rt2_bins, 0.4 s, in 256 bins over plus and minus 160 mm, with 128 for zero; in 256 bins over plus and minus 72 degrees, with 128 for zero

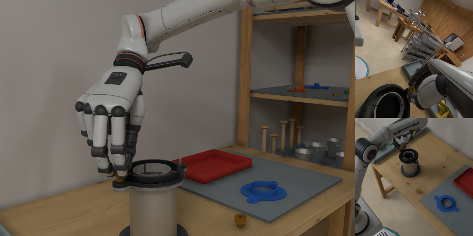R 594 228 190, -1 4 -100, -53 85 4, 17, tips 22 47 176, 34 85 177, 9 86 177, -14 61 79, -31 59 72. Base. Camera 27 574 404, 74 -64 -18, -65 -76 0

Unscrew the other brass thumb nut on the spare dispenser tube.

0 128 129 130 128 128 137 219 128 109 134 130 138 131 128 137 131 128 128 128 128 128 128 128 128 128
